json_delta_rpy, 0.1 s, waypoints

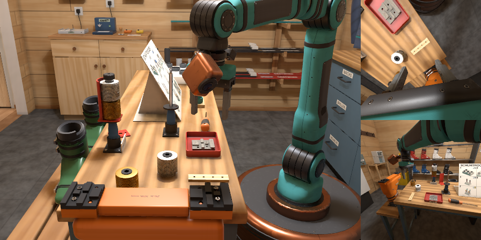R 597 -260 1007, 0 1 -100, 9 100 1, 72. Camera 1338 -55 1292, -87 -33 -37, -36 93 1

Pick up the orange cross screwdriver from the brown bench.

{"arm": {"position": {"x": -84.0, "y": -25.2, "z": -9.1}, "rotation": {"roll": -0.4, "pitch": 0.2, "yaw": -37.2}, "grip": 0.61}}
